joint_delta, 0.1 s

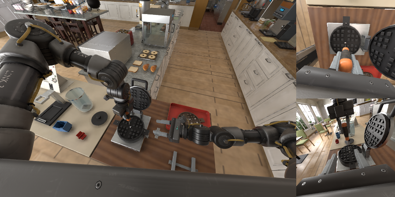R joints 52 49 -105 133 10 -15 -137, 344 -33 1098, 25 93 -28, 97 -25 0, 54. L joints 103 19 -113 126 -67 0 78, 403 143 1103, -1 0 -100, 90 -44 -1, 29. Torso joints 921. Base. Camera 126 4 1611, 62 3 -78, 6 -100 0

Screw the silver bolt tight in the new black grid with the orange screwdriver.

L489511515505487494803471 B500500500
